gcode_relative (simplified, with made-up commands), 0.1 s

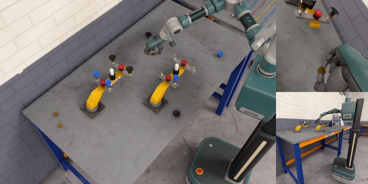R 620 -100 974, 1 0 -100, 85 52 1, 6, tips 18 32 106, 18 61 108, 7 44 63, -10 41 56, -22 41 51. Base. Camera 151 895 2155, 29 -50 -82, -88 -48 -2

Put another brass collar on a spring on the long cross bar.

G91 G1 X-20.0 Y-5.0 Z13.4 A0.0 B0.0 C0.0 S0.0
M100 (middle) 0.1 0.8 -0.9
M100 (ring) 0.4 1.7 -0.6
